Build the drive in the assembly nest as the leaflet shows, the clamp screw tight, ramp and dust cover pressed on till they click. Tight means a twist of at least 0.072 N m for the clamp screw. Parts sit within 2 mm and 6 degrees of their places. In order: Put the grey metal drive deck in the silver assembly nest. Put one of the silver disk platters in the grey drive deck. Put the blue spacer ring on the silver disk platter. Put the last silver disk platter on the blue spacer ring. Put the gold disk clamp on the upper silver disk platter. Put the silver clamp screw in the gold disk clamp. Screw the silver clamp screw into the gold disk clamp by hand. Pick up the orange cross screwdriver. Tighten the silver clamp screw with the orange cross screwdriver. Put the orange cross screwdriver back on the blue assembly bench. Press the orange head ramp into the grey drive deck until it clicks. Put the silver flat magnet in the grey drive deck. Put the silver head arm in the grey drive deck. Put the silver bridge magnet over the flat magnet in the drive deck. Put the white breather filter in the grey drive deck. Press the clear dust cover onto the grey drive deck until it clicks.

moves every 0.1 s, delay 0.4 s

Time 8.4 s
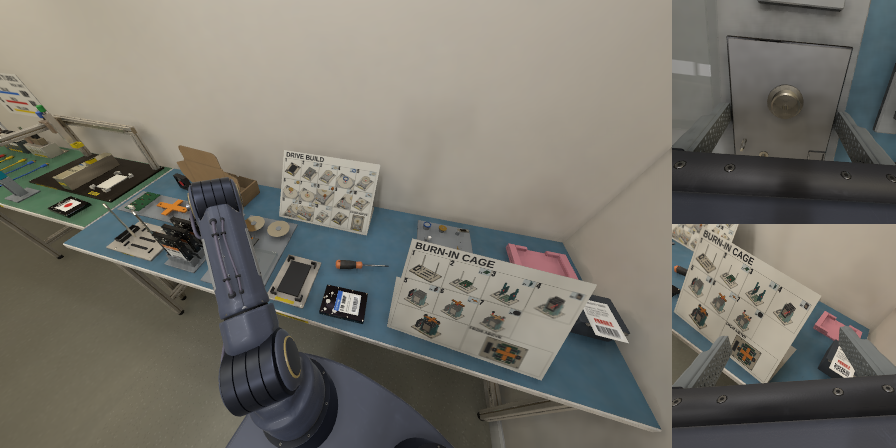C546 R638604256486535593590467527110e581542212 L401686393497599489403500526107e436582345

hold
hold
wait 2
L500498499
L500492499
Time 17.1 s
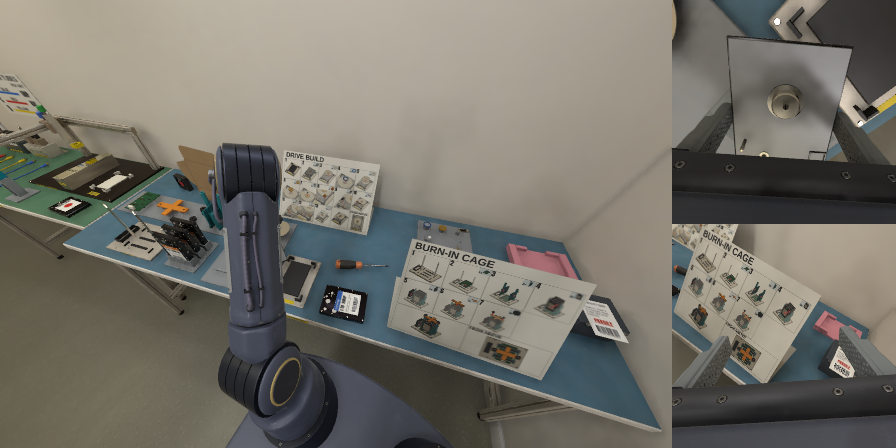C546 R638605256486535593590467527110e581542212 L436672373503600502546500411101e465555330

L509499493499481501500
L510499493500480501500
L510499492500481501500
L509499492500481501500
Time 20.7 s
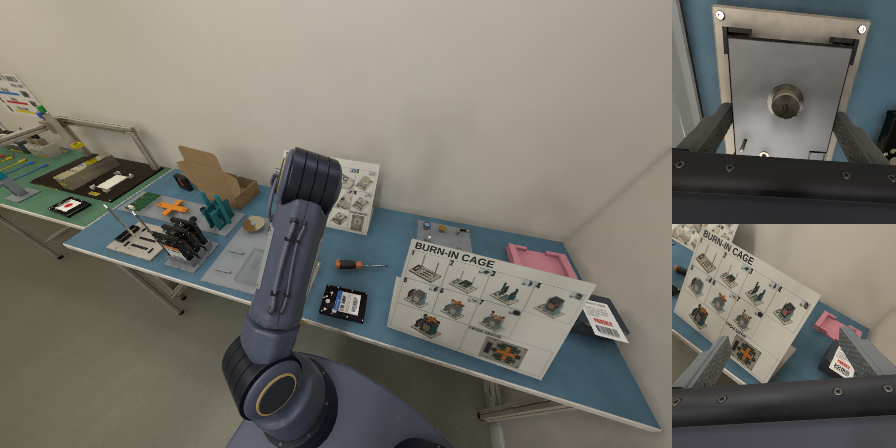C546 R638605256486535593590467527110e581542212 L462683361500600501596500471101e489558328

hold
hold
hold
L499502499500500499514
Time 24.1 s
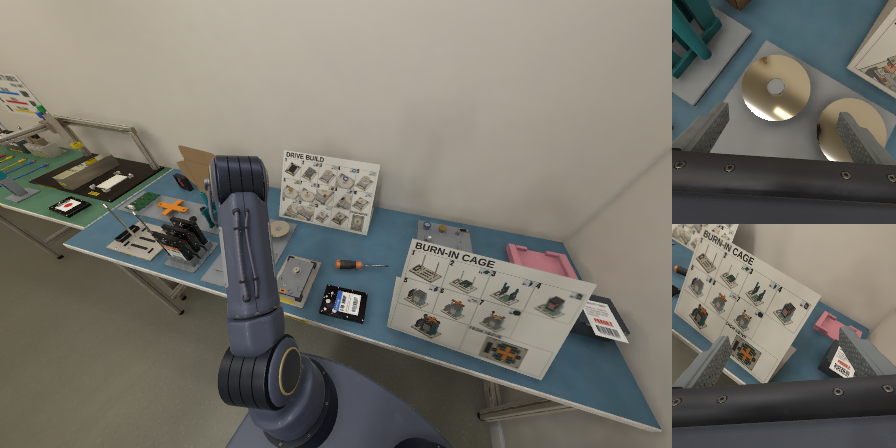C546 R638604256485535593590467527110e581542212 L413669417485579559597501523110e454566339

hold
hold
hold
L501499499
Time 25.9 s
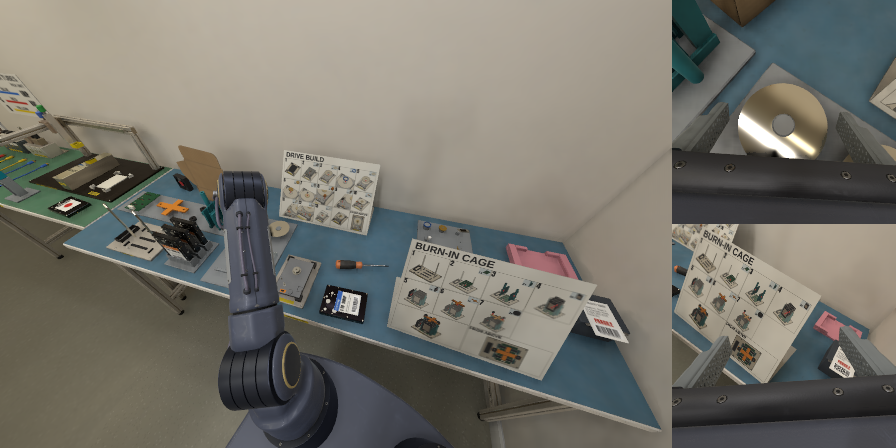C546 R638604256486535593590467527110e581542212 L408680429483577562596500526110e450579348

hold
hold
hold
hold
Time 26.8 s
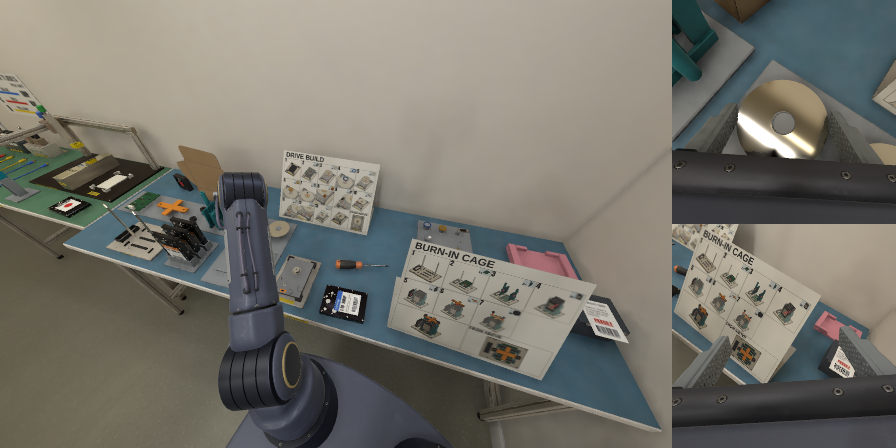C546 R638604256486535593590467527110e581542212 L408681429483577562597500526092e450580348

L499486499
hold
hold
hold
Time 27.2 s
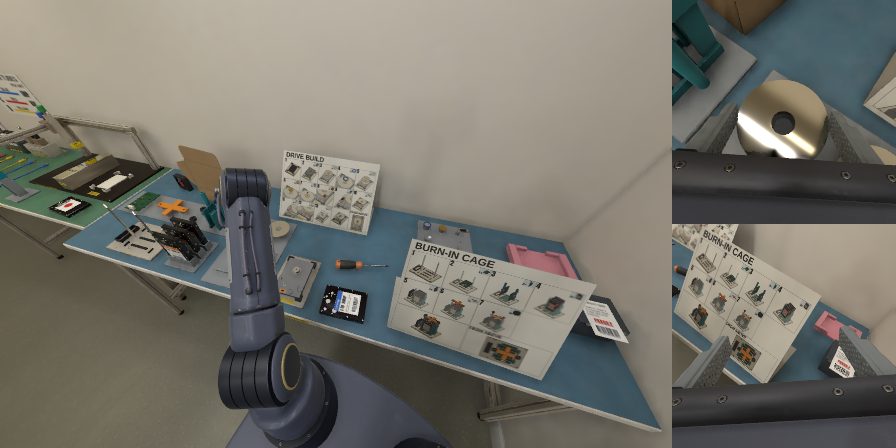C546 R638604256486535593590467527110e581542212 L408674429483577562597500526092e453576346

L509499490500505500500
L519499480500510500500
L528498469501515500500
L533499464500518499500
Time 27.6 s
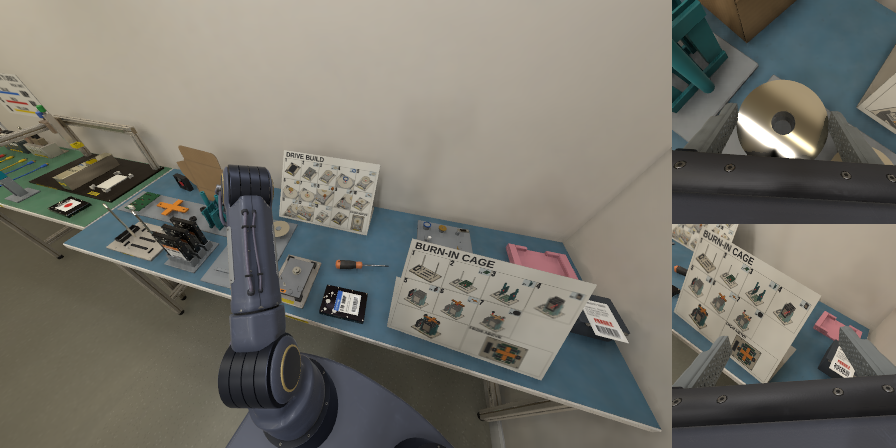C546 R638604256486535593590467527110e581542212 L408671429483577562597500526092e454575346

L535500462500520499500e489480478
L537501461500521500500
L537500460500521500500
L537499460500520500500
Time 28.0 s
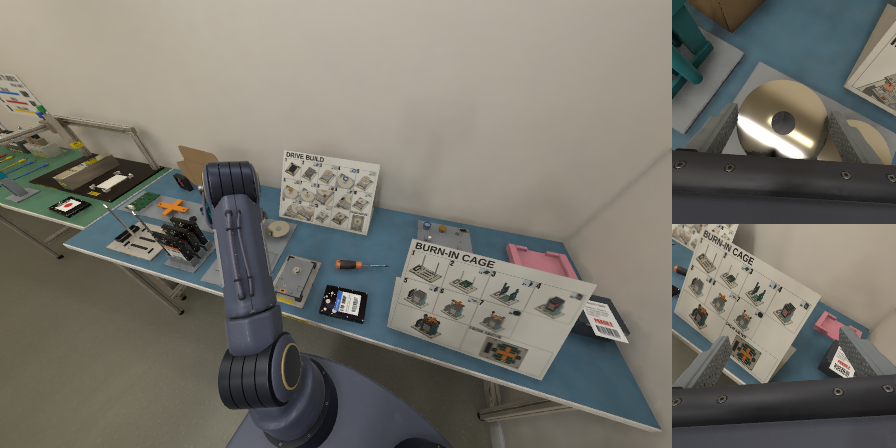C546 R638604256486535593590467527110e581542212 L413671424489577563598500517092e448568339

L537500459500520499500
L537501459499520499500
L537501459499521500500
L537500460500521500500
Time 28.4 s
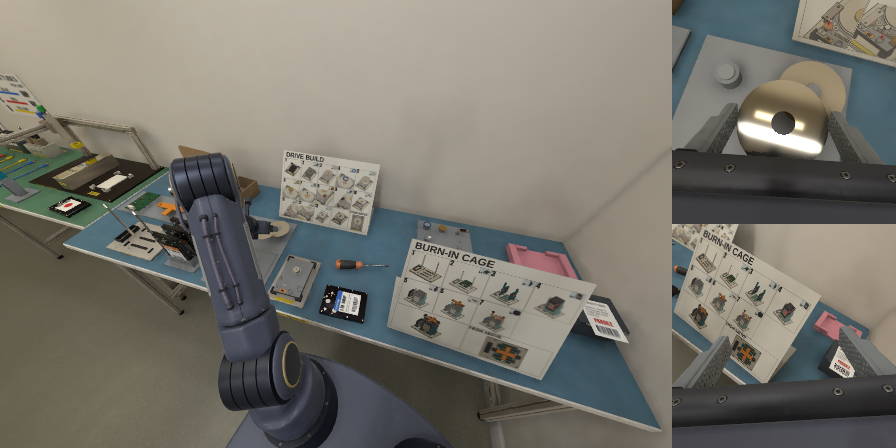C546 R638604256486535593590467527110e581542212 L429670407508576564599500487092e444561331

L537500459500521500500
L535500459500520499500
L534502460499519499500
L531505463499518500500
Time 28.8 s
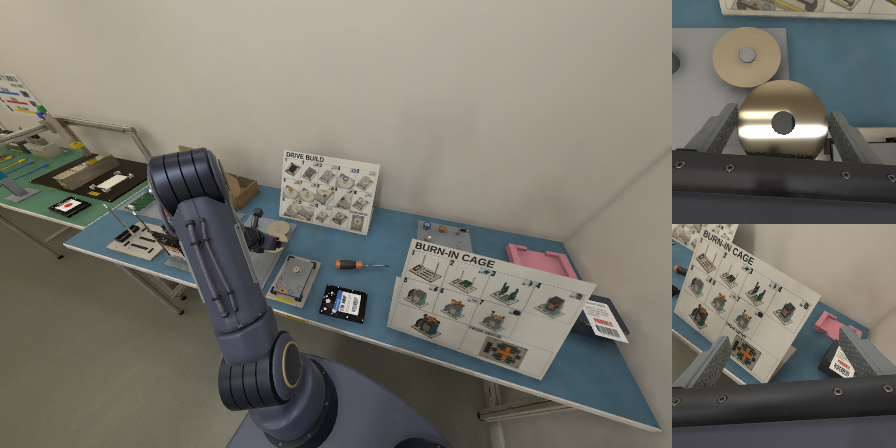C546 R638604256486535593590467527110e581542212 L444671391526577559592500460092e444556325

L522512474500513500500
L512518486500507500500
L503514495
hold
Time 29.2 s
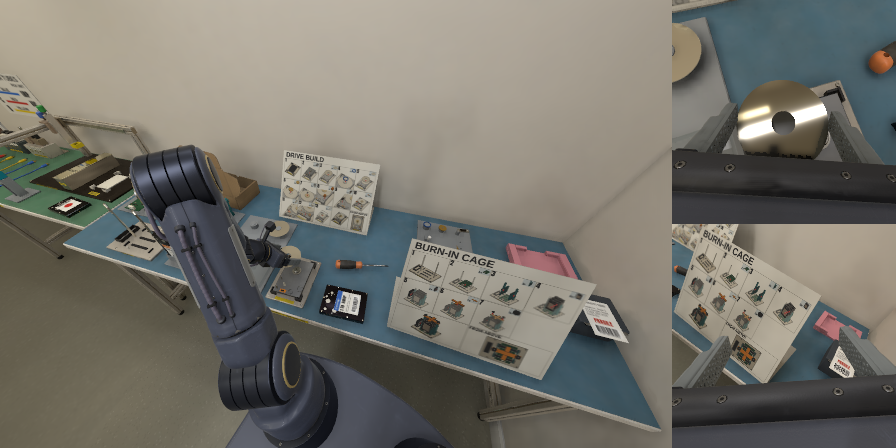C546 R638604256486535593590467527110e581542212 L459671374541576550577500436092e443553320

L499500499
hold
hold
L499501500
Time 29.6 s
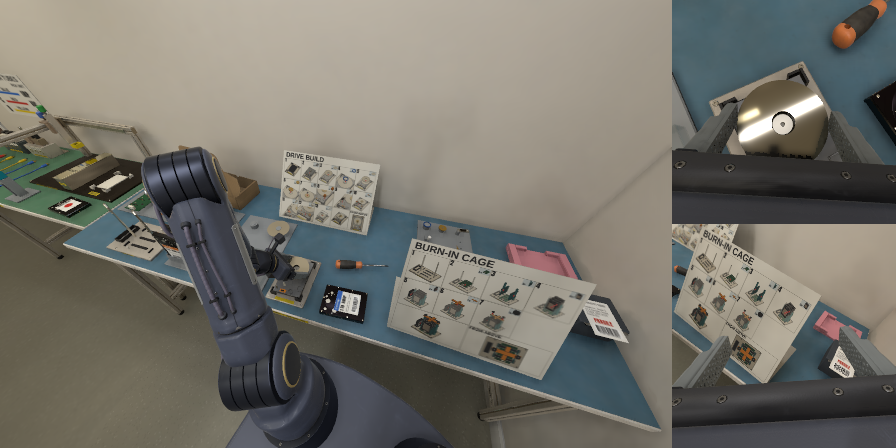C546 R638604256486535593590467527110e581542212 L465676367547577544568500427092e443555324

L499502500
L499502500
L500502500
L500504499
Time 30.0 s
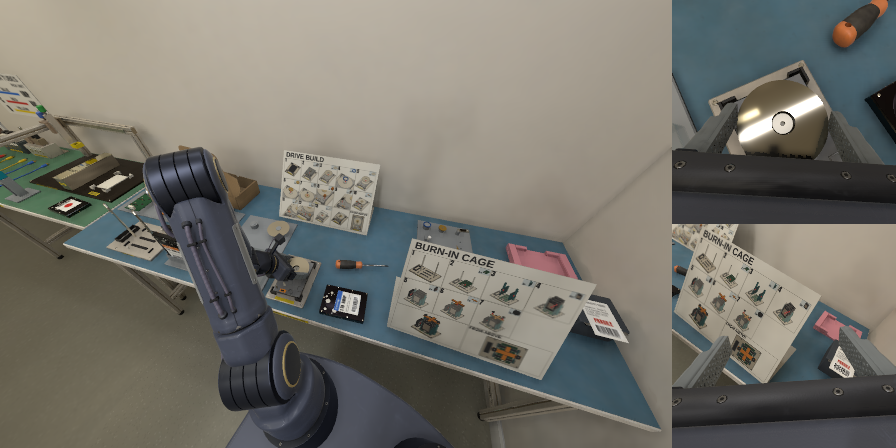C546 R638604256486535593590467527110e581542212 L465677367547577544568500427092e443556324

L500507499
L499508499
L499507500
hold
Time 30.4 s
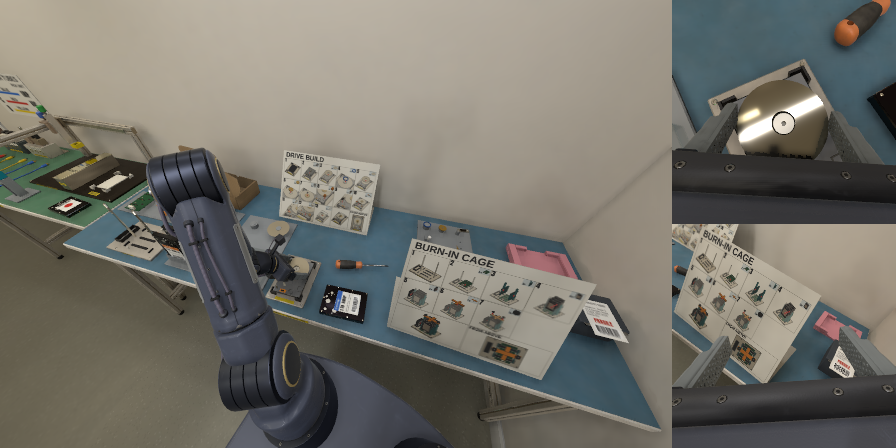C546 R638604256486535593590467527110e581542212 L465678367547577544568500427092e443556326

hold
L499501499500500500500
hold
hold
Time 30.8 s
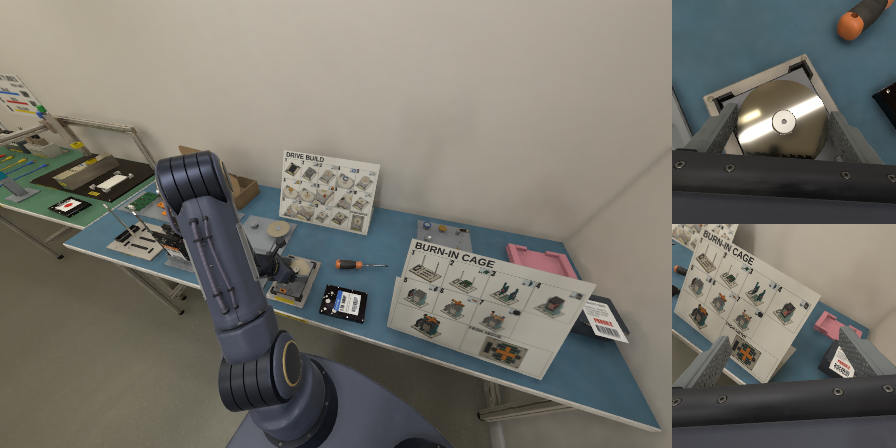C546 R638604256486535593590467527110e581542212 L465681367547577544568500427092e443559329

L499501499500500500514
L499501499500500500509
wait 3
L500501499
hold
hold
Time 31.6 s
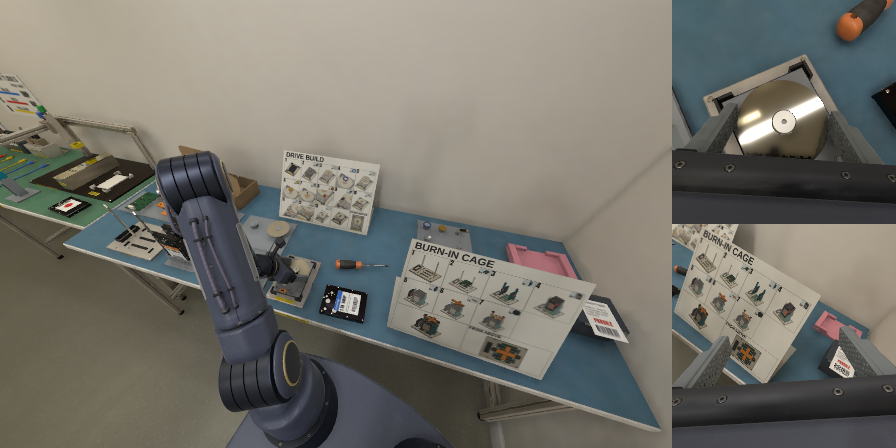C546 R638605256486535593590467527110e581542212 L465681367548576544568500427092e443559329

L500496499
L500490499
L502479500
L507472500
L523472503
L540479506
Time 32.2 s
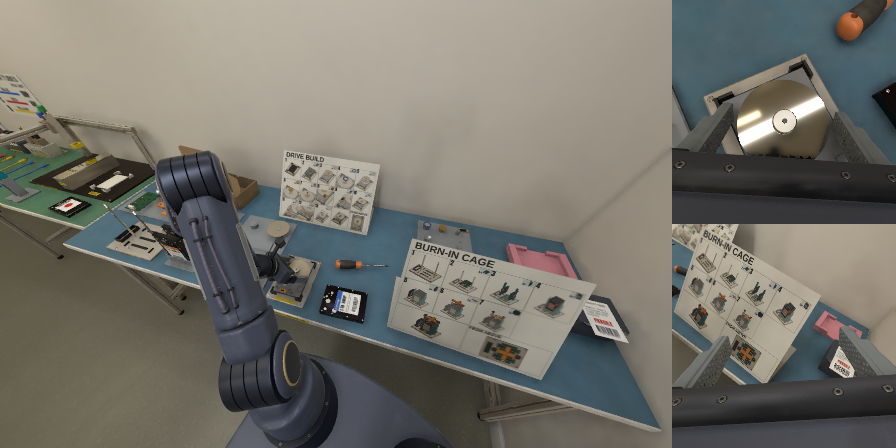C546 R638604256486535593590467527110e581542212 L465680367547576544568500427101e443559328

L552484508
L552486509
L553487508
L554487508
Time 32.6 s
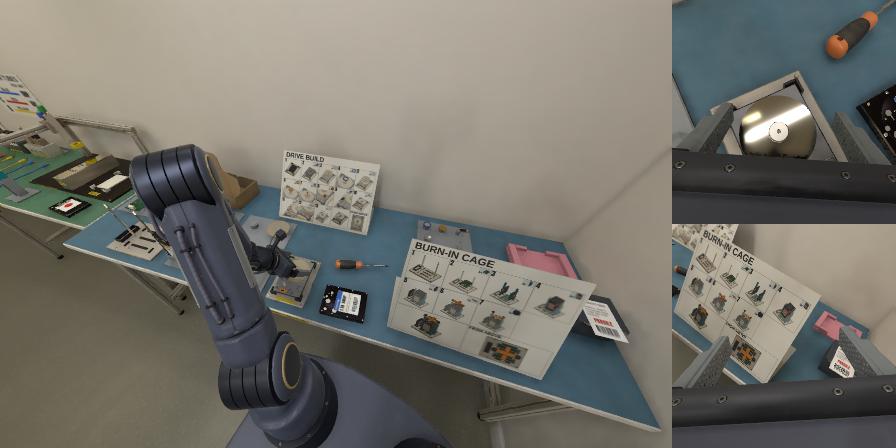C546 R638604257486535593590467527110e581542213 L469671368547576544568500427101e444552319

L551488508
L549487508
L540490506
L528492504
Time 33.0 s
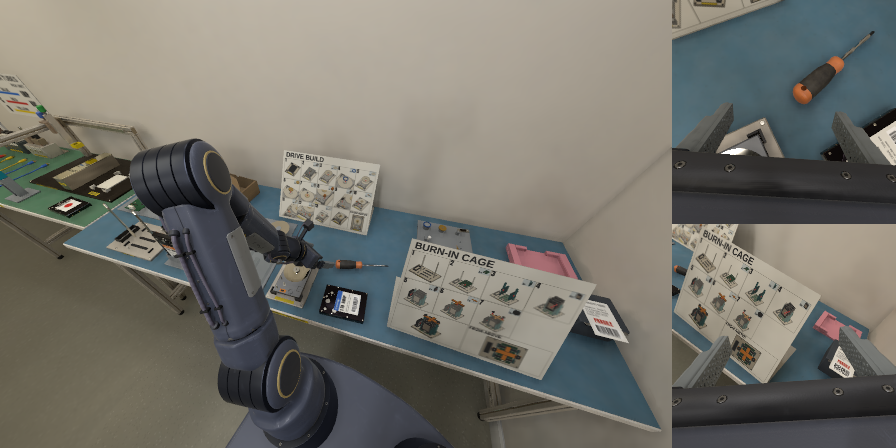C546 R638604256486535593590467527110e581542212 L490665372547576544568500427101e450549317

L513496502
L504498500
hold
hold
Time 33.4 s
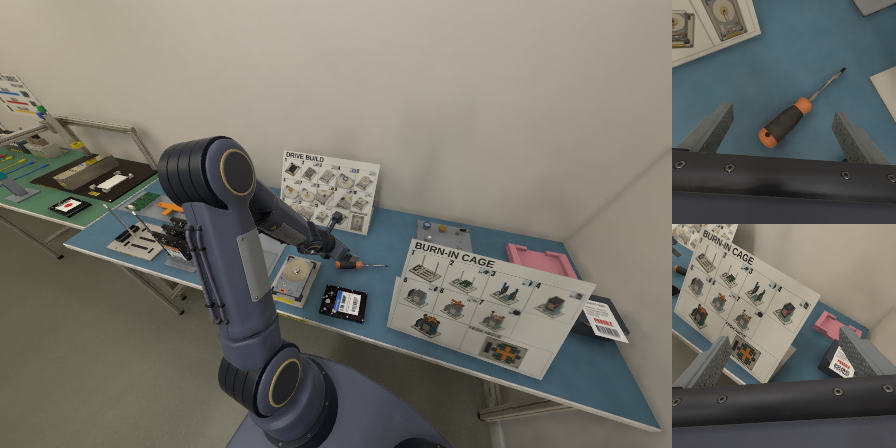C546 R638605256486535593591467527110e581542212 L510661375547577544568500427101e458548318

hold
hold
L498499500
hold
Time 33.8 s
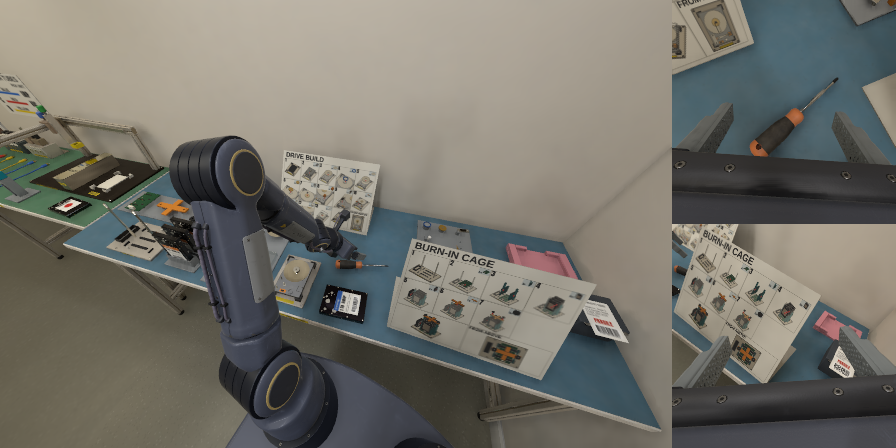C546 R638605256486535593590467527110e581542212 L514660375547576544568500427101e460548318

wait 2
B500500503
B501501511
B501501523
B502502535
B502503547
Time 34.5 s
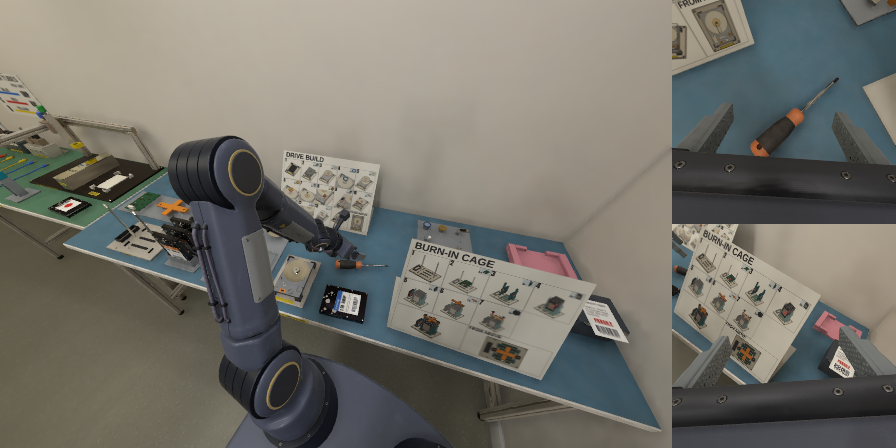C546 R638605256486535593590467527110e581542212 L514659376547576544568500427101e460548318

B503504557
B503504566
B504505574
B504505578
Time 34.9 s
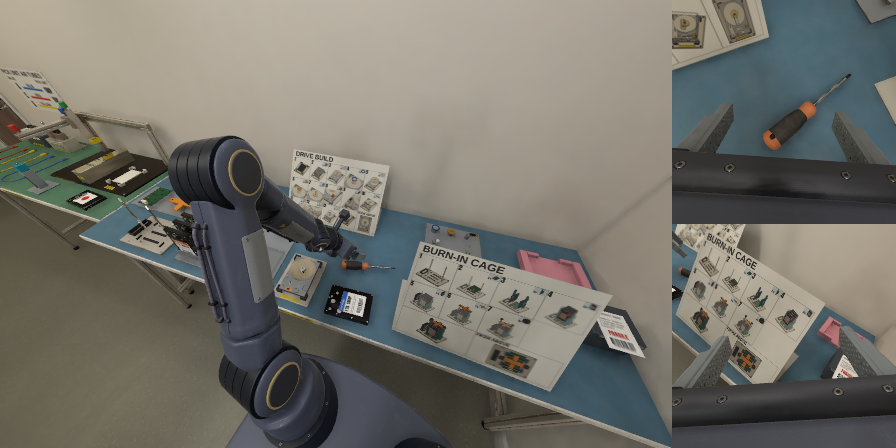C546 R638605256486535593591467527110e581542212 L513659376547576544568500427101e460548318

B504505581
B504505584
B504505583
B504505579
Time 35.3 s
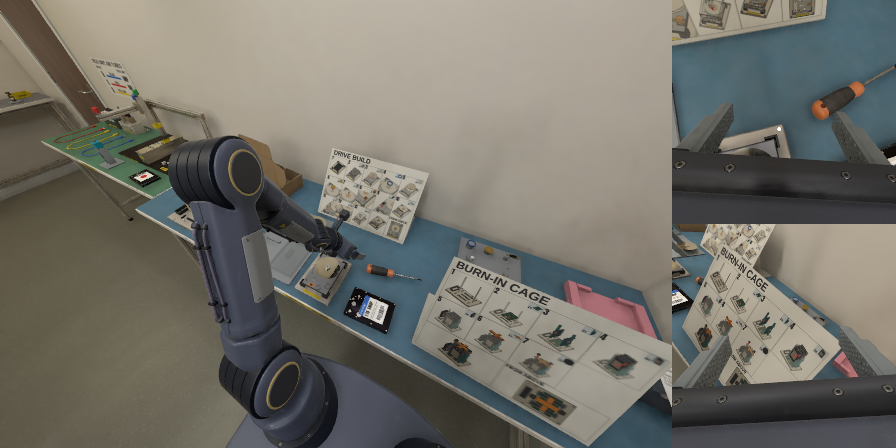C546 R638605257485535593590467527110e581542212 L513659376547576544568500427101e460548318

B503505574
B503504566
B503504559
B503503549
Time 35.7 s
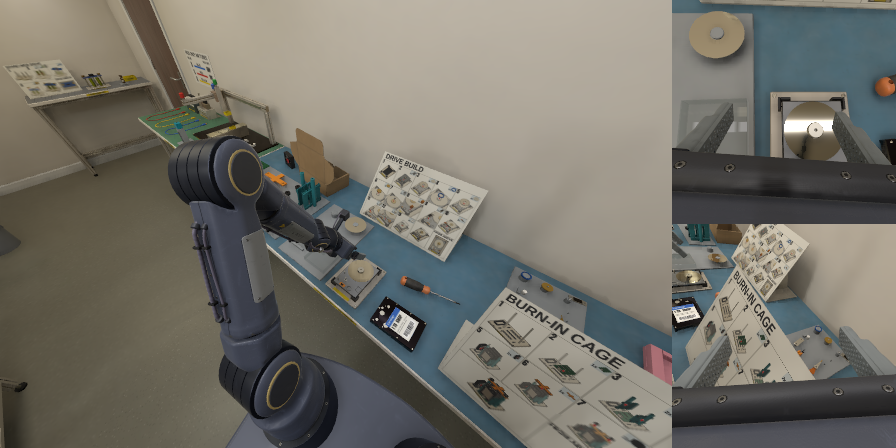C546 R638605257485535593590467527110e582542215 L513660376547576544568500427101e457548317

B502502538
B501501525
B500501511
hold
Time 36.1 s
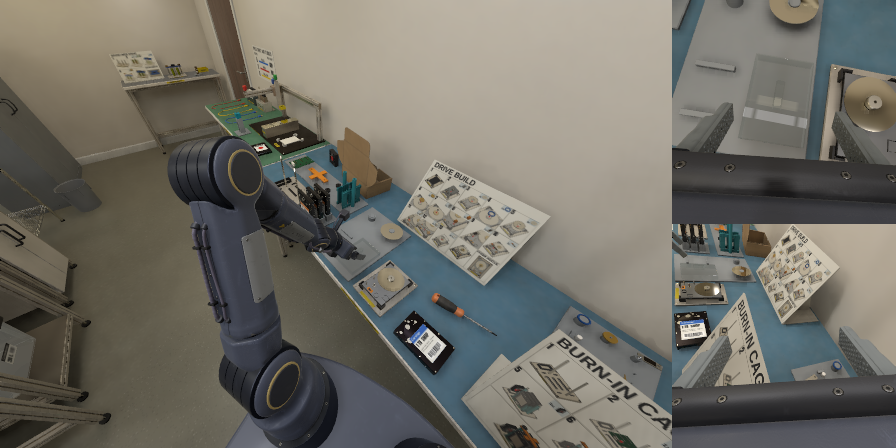C546 R638604256485535593590467527110e581542212 L514659376547576544568500427101e460548318

hold
hold
hold
hold
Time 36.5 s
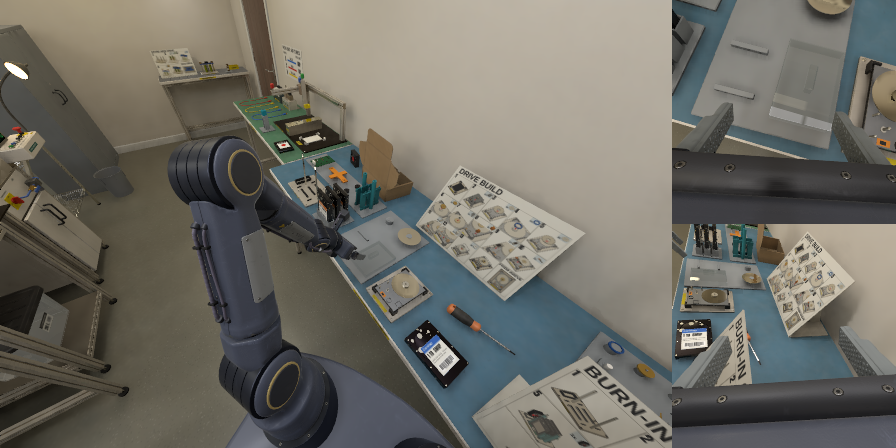C546 R638605256485535593590467527110e581542212 L513660376547576544568500427101e460548318

R509502499497504501500
R520505499494508503500
R531508498491511504500
R537511498490513505500
